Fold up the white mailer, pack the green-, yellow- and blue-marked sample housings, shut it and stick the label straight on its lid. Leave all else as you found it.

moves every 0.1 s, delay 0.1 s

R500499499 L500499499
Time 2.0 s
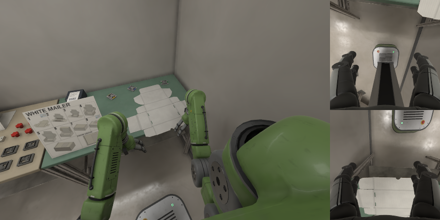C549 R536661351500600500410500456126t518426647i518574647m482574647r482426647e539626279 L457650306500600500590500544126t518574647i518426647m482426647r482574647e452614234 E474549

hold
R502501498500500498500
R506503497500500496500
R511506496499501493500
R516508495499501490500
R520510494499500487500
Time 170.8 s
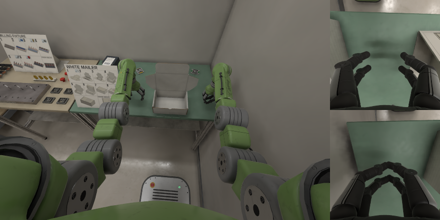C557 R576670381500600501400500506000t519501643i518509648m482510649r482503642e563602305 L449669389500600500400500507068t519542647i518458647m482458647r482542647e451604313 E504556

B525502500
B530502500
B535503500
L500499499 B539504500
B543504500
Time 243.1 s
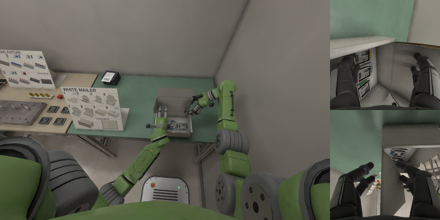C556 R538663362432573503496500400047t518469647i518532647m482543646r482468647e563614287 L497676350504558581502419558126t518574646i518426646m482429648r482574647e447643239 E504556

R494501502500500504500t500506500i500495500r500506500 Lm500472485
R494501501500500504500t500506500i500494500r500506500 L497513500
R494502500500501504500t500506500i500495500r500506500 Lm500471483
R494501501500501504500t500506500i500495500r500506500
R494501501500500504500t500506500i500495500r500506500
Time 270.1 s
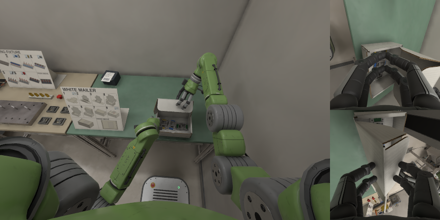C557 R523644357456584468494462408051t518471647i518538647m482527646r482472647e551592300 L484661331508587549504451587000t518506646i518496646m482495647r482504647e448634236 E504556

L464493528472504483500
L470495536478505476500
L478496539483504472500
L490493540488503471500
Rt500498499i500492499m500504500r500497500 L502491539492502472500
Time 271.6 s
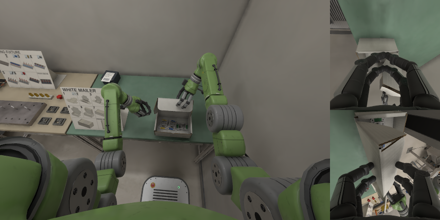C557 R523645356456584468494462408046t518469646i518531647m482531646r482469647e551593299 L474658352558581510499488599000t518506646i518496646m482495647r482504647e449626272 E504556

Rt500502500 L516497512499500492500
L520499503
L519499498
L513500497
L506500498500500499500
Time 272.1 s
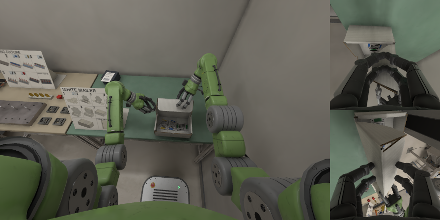C557 R524645356456584468494462408046t518469646i518531647m482531646r482469647e551593299 L482658355563577509499490599000t518506646i518496646m482495647r482504647e450626274 E504556

Rt500501500i500493498
hold
hold
L500499499
R501502495504501500500 L500500496499501501500
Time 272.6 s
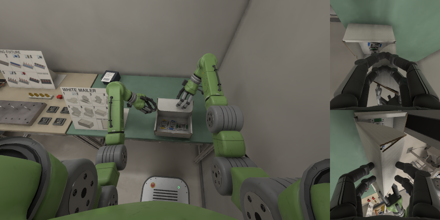C557 R524645356456584468494462408046t518469646i518531646m482531646r482469647e551593299 L483658355564576509499490599000t518506646i518496646m482495647r482504647e450626274 E504556

R500504487510502499500 L500503491498502503500
R499506479515502499500t501501500 L499505487497503504500
R497507476518501499500i500491499 L499506486497504505500
R497508477519500499500 L499507487496504506500
R497509478518500499500t500501500 L499509488495504506500
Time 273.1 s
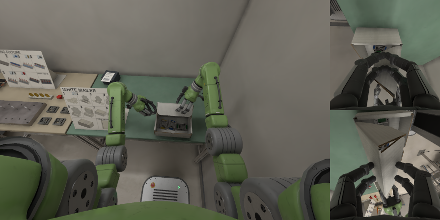C557 R523648349457590492491487401047t519468647i518531646m482531646r482469647e551608279 L482661350559581501504495600000t518506646i518496646m482495647r482504647e450626273 E504556

R498511479518500499500 L499510490495503505500
R498512480518499499500 L500511490496503505500
R498514480518499499500t500503500 L500512490496503506500
R498514481518500499500 L500512491496503506500
R498515482518500499500i500495500 L500511493496503505500
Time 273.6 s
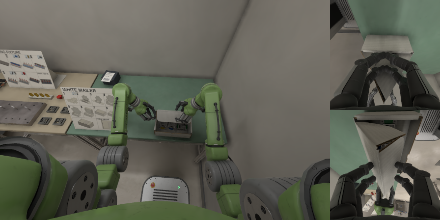C557 R522654340459589521491519402046t519467647i518529646m482531646r482469647e551625254 L481667344551586492510504599000t518506646i518496646m482495647r482504647e452625274 E504556

R499517482518500499500t500504499 L500512493495503505500
R500515485515500499500t499505499i500496500 L500511494496503505500
R500508492508500499500i500497500 L500506496
Rt500506499
Ri500497499
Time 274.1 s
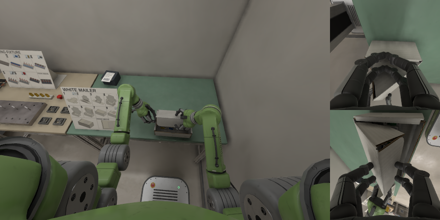C557 R522659335461584538492538408046t518468647i518530647m482531646r482469647e551631239 L481671342545588485513510599000t518506646i518496646m482495647r482504647e453625275 E504556

hold
Rt500505499
Rt500505499 L499499499
Ri500496499 L491499498504499502500
L482499498508498505500
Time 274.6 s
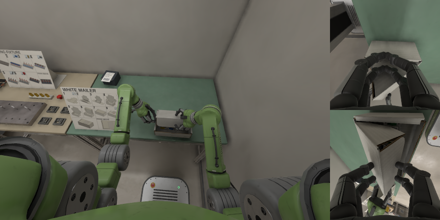C557 R522659335461584538492538408047t518469647i518531647m482531646r482469647e551631238 L480671342544589487513508599000t518506646i518496646m482495647r482504647e452625274 E504556

L488500493516496509500
L500499487523495512500
L507499483527494515500
L507498483528493515500
Rt500505498 L507499484528493515500
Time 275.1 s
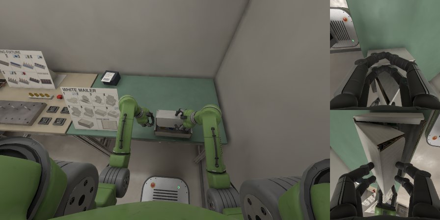C557 R522659335461584538492538408047t518469647i518532647m482531646r482469647e551631239 L478671338523594527506471596000t518506646i518496646m482495647r482504647e453636248 E504556

L507501485527494515500
L505505489522496512500
Rt500505499 L503509493514497507500
L501513497507498503500
R500501499502500500500 L501514499
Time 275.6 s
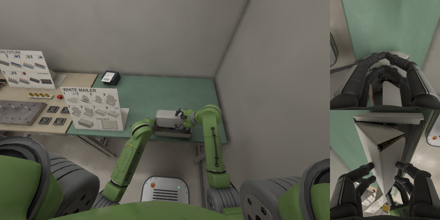C557 R522659335461584538492538408046t518469646i518532646m482531646r482469647e551631239 L479674334504583556507444582000t518506646i518496646m482496646r482505647e446638230 E504556

R500511494510500499500 L500511500m500536474r500463473
R499521489520500499500t500504500 Lm500535475
R500524489522500498500i500494500
R500521492519501498500 Lm500533476r500460472
R500513496512501499500 Lm500532477
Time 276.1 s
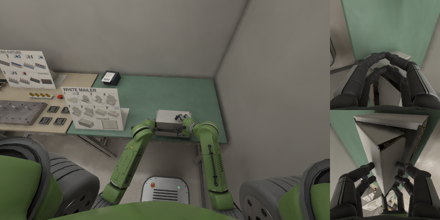C556 R522667332463571559493562422046t518470647i518531647m482531646r482469647e553635221 L480675335505582557506443582000t518506646i518496646m482500644r482508648e445639231 E504556

Lm500531477r500459471
Rt501503500
R500501502i500495499
R500501502498500500500
R499499502488500500500t500503499
R498496502476502499500
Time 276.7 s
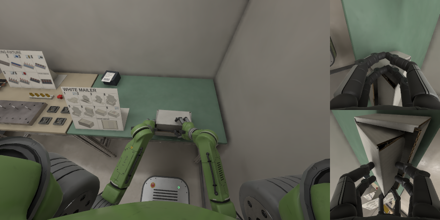C556 R522669332463570561493563423046t519469647i518531647m482531646r482469647e554635220 L480675335505582557506443582000t518506646i518496646m482500644r482509648e446639231 E504556

R498495502468503497500
R498497502466503495500
R498499502467502493500
R498502502468502491500i500502500
R498507501473501490500i500504500
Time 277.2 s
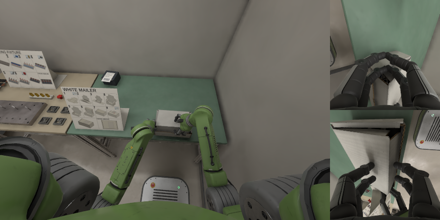C556 R521668330472594517491515402041t519470646i518527646m482531646r482469647e549628250 L480675334505582557506443582000t518506646i518496646m482500644r482508648e445639230 E504556

R499511500480500490500
R499515498487500492500t500501500
R499514499493500495500
R499509499
Rt499499500
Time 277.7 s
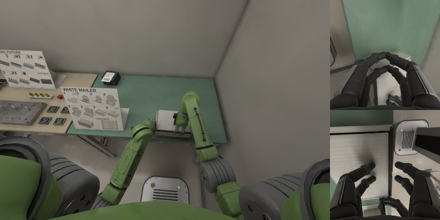C557 R521673329485599492491490401042t519472646i518531646m482531646r482469647e546623261 L480675334505582557506443582000t518506646i518496646m482500644r482509648e446639230 E504556

Rt499498501
R500505499t499498501
Rt500497501
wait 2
R500505500t500496502
hold
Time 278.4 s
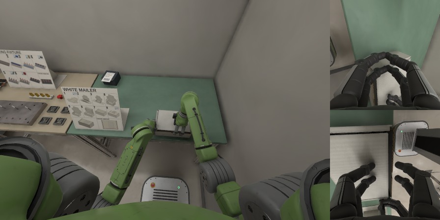C556 R521673329486599493491491401043t518471646i518531646m482531646r482469647e546623261 L480675335505582557506443582000t518506646i518496646m482501644r482509648e446639231 E504556

hold
Rt500495502
Rt500494502
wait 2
R500499500t500503501i500496500m500495500r500505500 L500499501
R500492501t500504500 L501491500
R501485501t500506499i500496500r500505500 L501485501
R502482501t500507499i500496500m500496500r500505500 L500481502500497499500
R506487501501500500500t500505500i500496500m500496500r500505500 L498484510498482489500
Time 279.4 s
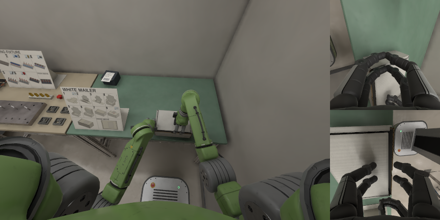C557 R521668328485599491491490401035t518475646i518527646m482527646r482474647e546620260 L480671334504582556506443582000t518506646i518496646m482500644r482508648e446638230 E504556

R512493504502500499500t500504500i500496500m500496500r500505500 L497487521496465477500
R515496507503500499500t500504500i500496500m500496500r500505500 L497489528495457472500
R516496509503500499500t500505500i500496500m500496500r500505500 L497489530495455471500
R516496508502500499500i500496500m500496500r500505500 L496491530495454470500
R517496507503500498500t500504500i500496500m500496500r500505500 L496494529496454470500
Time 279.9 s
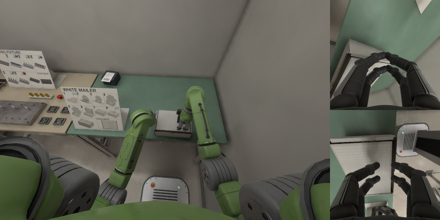C557 R527665332487599495491494401022t518483646i518521646m482521646r482482647e548620261 L478665346504585553435462565000t518506646i518496646m482500644r482508648e453637246 E504556

R516496507503500498500t500505500i500496500m500496500r500505500 L496497526497454471500
R516496508503500499500i500496500m500496500r500505500 L495499524497454471500
R516496508503500499500t500505500i500496500m500496500r500505500 L495501524498454472500e505498521
R516496508503500498500t500505500i500496500m500496500r500505500 L495502524498454472500e504498520
R516496508503500498500t500505500i500496500m500496500r500505500 L496502524498453471500e503497519
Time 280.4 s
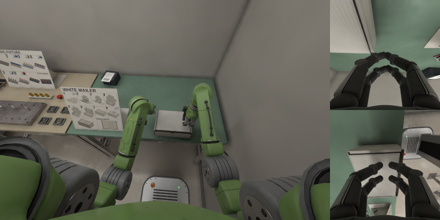C557 R536663337489599500491499400009t518490646i518515646m482515646r482489647e549620263 L476664360505585552401510492000t518506646i518496646m482500644r482508648e456634258 E504556

R516495509t500505500i500496500m500496500r500505500 L495502523498453471500e503496519
R517496508503500499500i500496500m500496500r500505500 L495503522498454471500e502496518
R516496508503500499500i500496500m500496500 L495504522498454471500e502495518
R516496507503500498500i500496500m500496500 L495504521498454472500e502495518
R515496507i500495500m500495500 L496503520498457474500e502495517
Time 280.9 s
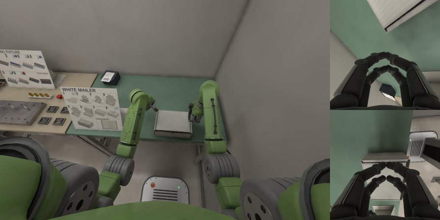C557 R544661342491599504491504400000t518495647i518510647m482510647r482495647e551621265 L473666373505585553456549425000t518506646i518496646m482500644r482508648e457632267 E504556

R510497504502500499500i500495500m500495500 L498502512499473483500e501497510
Rt500503499i500496498m500496498r500505498 L499500504500489493500e500499504
Rt500512494i500484492m500484492r500517491 Le500500500
Rt500521488i500472483m500472483r500530482
Rt500526483i500464475m500465475r500537473
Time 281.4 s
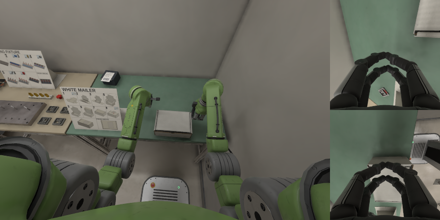C557 R548660343492599506491506401000t518496646i518507646m482507646r482496647e552621266 L472667378505585553493553416000t518506646i518496646m482500644r482508648e457631270 E504556

hold
R501499499r500535474
R501499498i500465476
hold
hold
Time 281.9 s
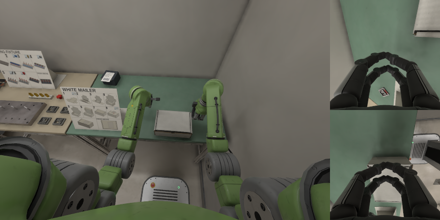C557 R548660343492599506491506401000t518497646i518507646m482506646r482497646e552621265 L473667378505585553493553416000t518506646i518496646m482500644r482508648e457631270 E504556

hold
R500497499e500498502 L500497499e500498501
R500490499e500491502 L500491499e500492502
R500482499e500484502 L500483499e500486502
R500479499e500481502 L500479499e500483502
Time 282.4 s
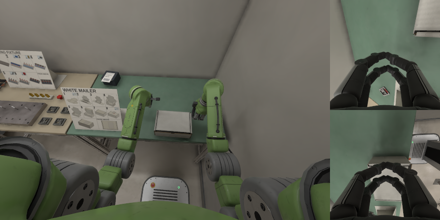C557 R548659343492599506491506401000t518497646i518507646m482506646r482497646e552620266 L473666378505585553492553416000t518506646i518496646m482500644r482508648e457631270 E504556

R499481499e500483502 L500481499e500483502
R499488499e500487501 L500488499e500485501
hold
hold
hold
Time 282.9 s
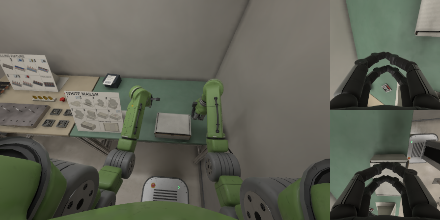C557 R548660343492599506491506401000t518497646i518507646m482506646r482497646e552621266 L473667378505585553492553416000t518506646i518496646m482500644r482508648e457631270 E504556

hold
hold
R500499498 B503500500
B510501500
B520503500
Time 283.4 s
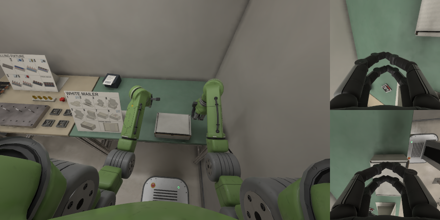C556 R548659344492599507491506401000t518497646i518507646m482506646r482497646e552621267 L473666378505584553492554416000t518506646i518496646m482500644r482508648e457631271 E504556

B530504500
B539505500
B546506500
B551507499
B553507499
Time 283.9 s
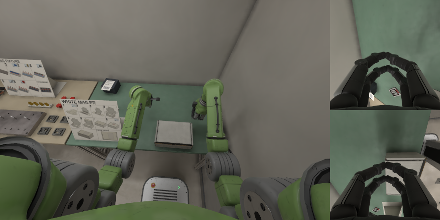C557 R548660343492599506491506401000t518497646i518507646m482506646r482497646e552620266 L473667378505585553492553416000t518506646i518496646m482500644r482508648e457631270 E504556

B553507500
B551507500
B546507500
B540506500
B532504500
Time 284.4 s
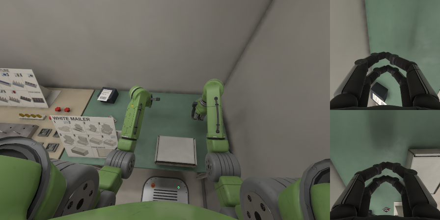C557 R548660342492599506491505401000t518497646i518507646m482506646r482497646e552620264 L473667377505585553492553416000t518506646i518496646m482500644r482508648e457631268 E504556

B523503499
B512502500
hold
L500497496
hold
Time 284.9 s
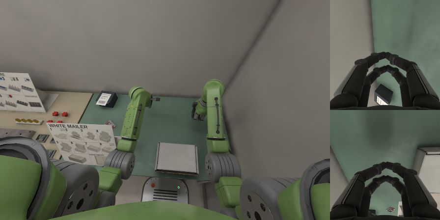C557 R548660342492599507491506401000t518497646i518507646m482506646r482497646e552620264 L473666377505585553492553416000t518506646i518496646m482500644r482508648e457631269 E504556

hold
hold
hold
hold
R500499498
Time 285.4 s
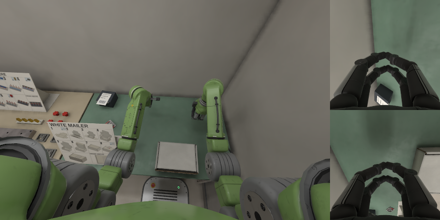C557 R548660343492599506491505401000t518497646i518507646m482506646r482497646e552620265 L473667378505585553492553416000t518506646i518496646m482500644r482508648e457631269 E504556

hold
hold
L477499499500501500500t500477486i500535475m500531478r500460472
L454500500t500491493i500519487m500515490r500476484
L443500501501502500500t500519501i500484500m500480502r500511498
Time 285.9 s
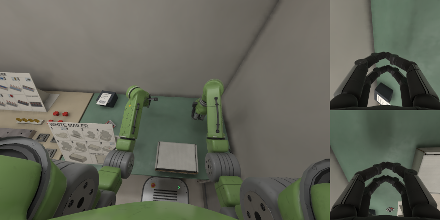C557 R548660343492599507491506401000t518497646i518507646m482506646r482497646e551620266 L463666378505585553492553416000t518506646i518496646m482499645r482508648e454631270 E504556

L444499500501502500500t500534502i500459501m500459503r500536499
L444499500501502500500t500538502
L444498500t500526500i500467500m500467500r500531500
L444498500500501501500
L444500500500502501500i500493499
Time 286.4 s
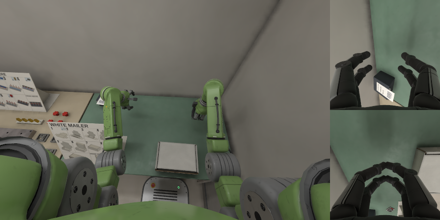C557 R548660343492599507491506401000t518497646i518507646m482506646r482497646e552620266 L434666378508584554489554417078t518547647i518454647m482455647r482546647e447630271 E504556

L445501502
L445502503501501500500
L445503506501501500500
L445505508
L445506509
